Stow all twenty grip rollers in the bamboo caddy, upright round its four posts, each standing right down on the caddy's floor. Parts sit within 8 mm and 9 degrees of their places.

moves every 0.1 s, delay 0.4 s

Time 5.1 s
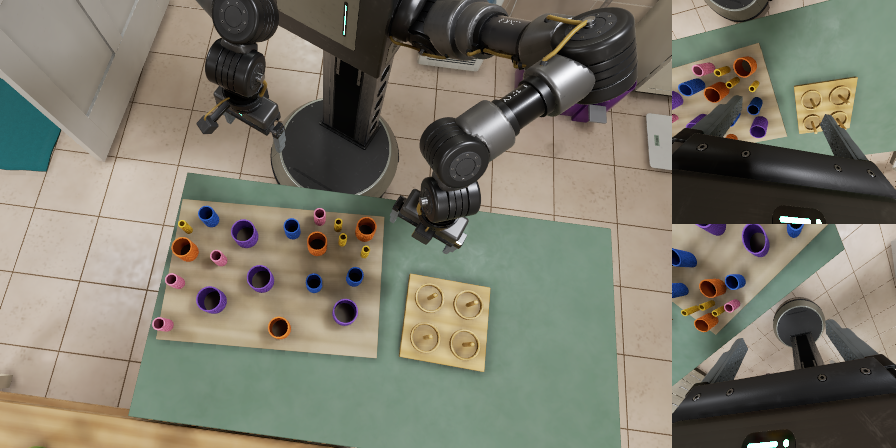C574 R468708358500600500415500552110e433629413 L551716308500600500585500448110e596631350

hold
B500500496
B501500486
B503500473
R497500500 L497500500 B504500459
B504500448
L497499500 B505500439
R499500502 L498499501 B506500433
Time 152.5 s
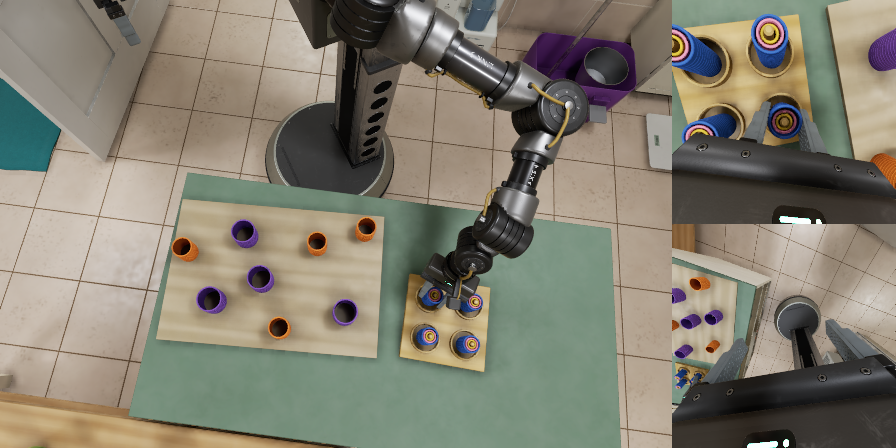C574 R411672397500600500459500591110e413593461 L566764281480592467415500552037e605679357

hold
L500501500500500500514
L500501500500500500512
hold
hold
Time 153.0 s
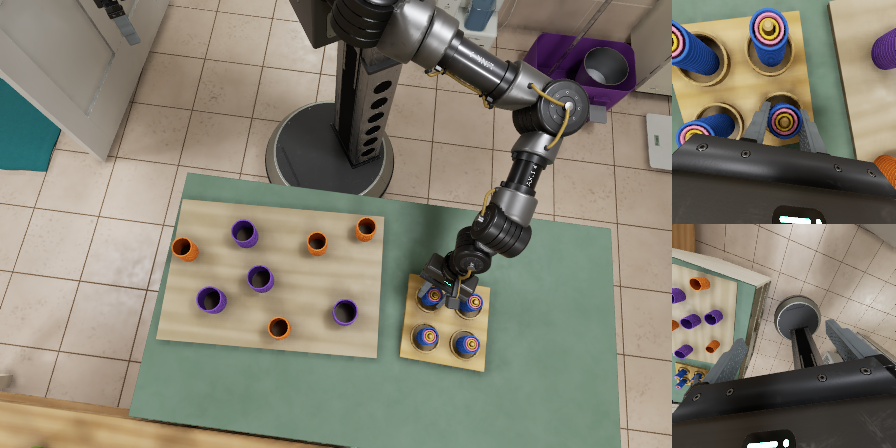C574 R411672397500600500459500591110e413593461 L566765281480592467415500552037e605679356

hold
hold
hold
hold
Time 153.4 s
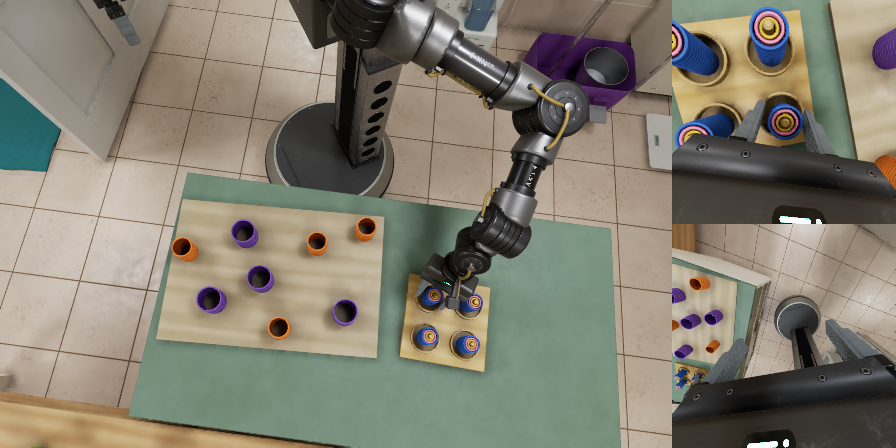C574 R411672397500600500459500591110e413593461 L566765281480592467415500552049e605679356

L500492500
L500484500
L500477500
L500473501
L497471504e504483502
L493472507500501500514e504485504
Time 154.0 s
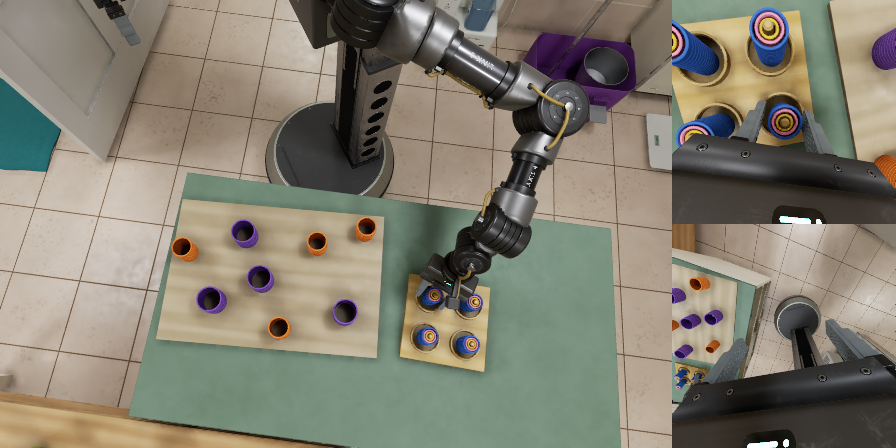C574 R411672397500600500459500591110e413593461 L566764281480592467415500552049e605678356

L487479513500504500500e504489506
L482487519500508500500e503493506
L478494523500513500500e503497507
L476498525500517500500e502500506
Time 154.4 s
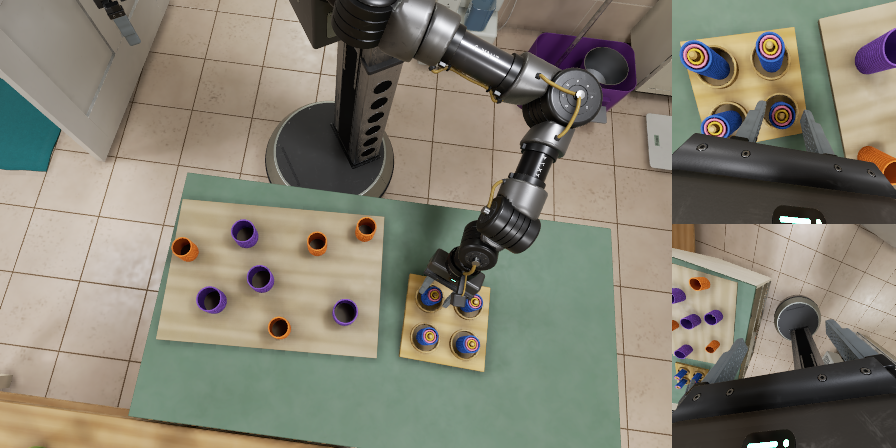C574 R411672397500600500459500591110e413593461 L565754282480592467415500552049e607671357

L476501525501518500500
L476502525501518501500
L477502525500518501500
L477501525500518500500e500491497
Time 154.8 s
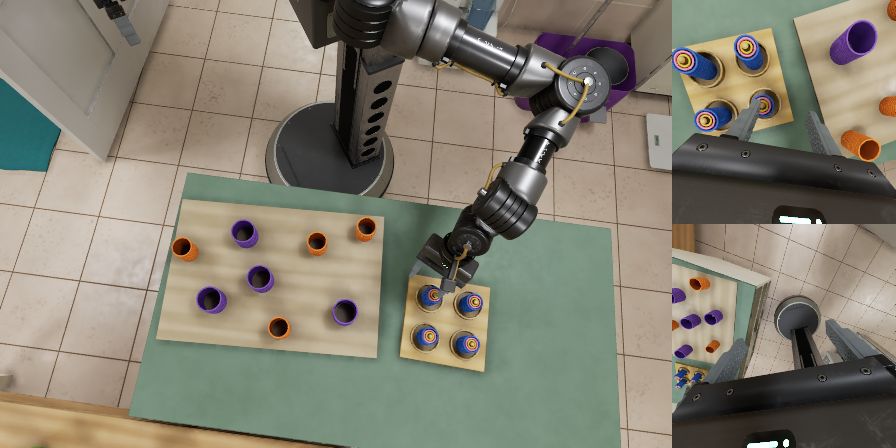C574 R411672397500600500459500591110e413593461 L558747289477592469421501561063e608668359

L477502526500518500500e499486493
L476503525500518500500e498491492
L477505525501518501500e498500494
L477506524501518501500
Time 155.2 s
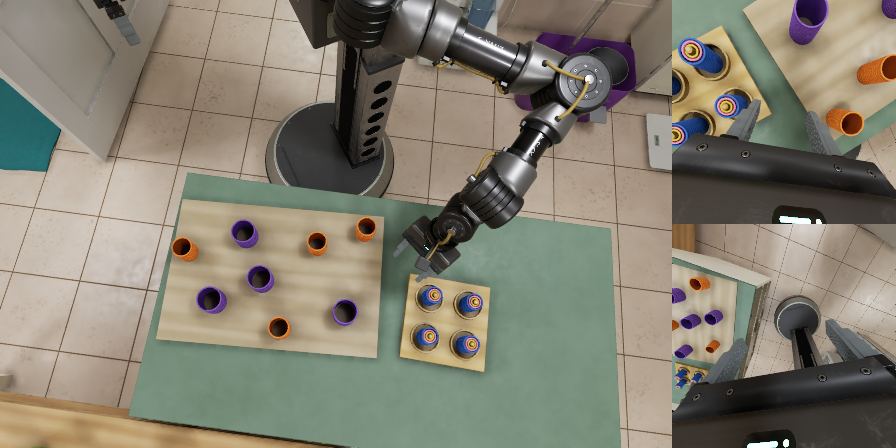C574 R411672397500600500459500591110e413593461 L549748299469592476439500579063e609667361

L478508525500518500500
L479509524500517500500
L481509522500517500500
L483509519500517500500
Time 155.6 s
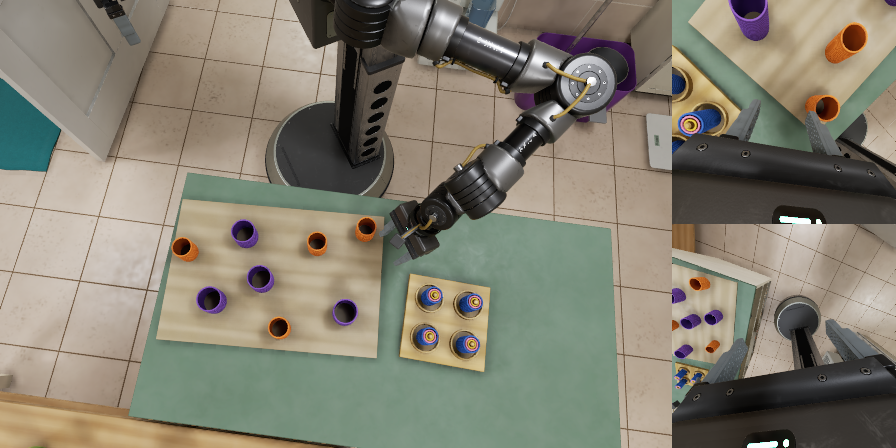C574 R411672397500600500459500591110e413593461 L539749309464592485461500592063e608664358

L487507515500515500500e495507490
L491505511501512500500
L495502506501507501500
L499501502
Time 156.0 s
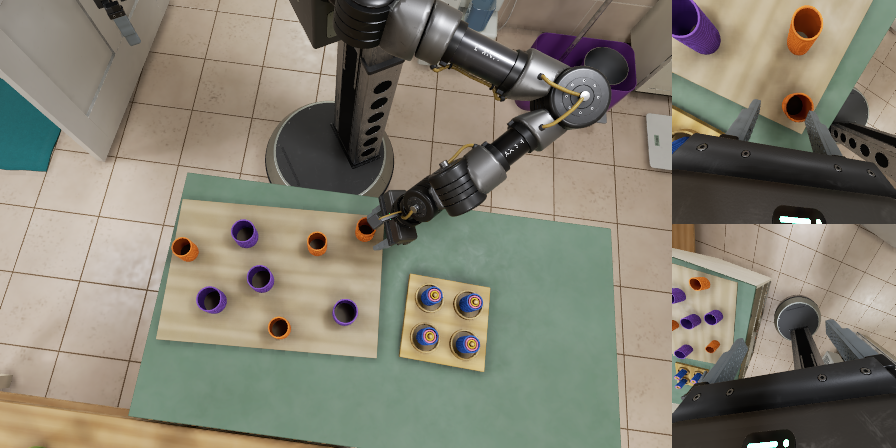C574 R411672397500600500459500591110e413593461 L531753319462592494485500599063e606666354

L501500500500500500500
hold
hold
L500513501
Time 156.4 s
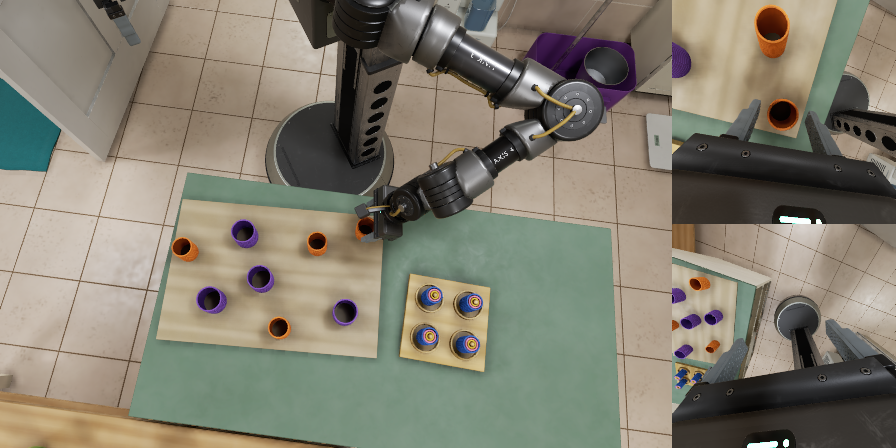C574 R411672397500600500459500591110e413593461 L527755324461592501503500600063e604668350

L500526502
L500529501
L500523501e497518502
L500514500
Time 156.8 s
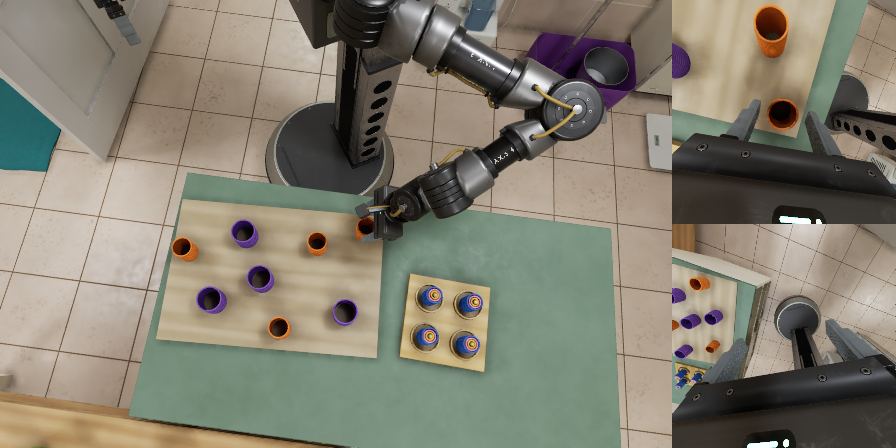C574 R411672397500600500459500591110e413593461 L527756324461592501503500600063e604668350

hold
hold
L500499501500500500474
hold
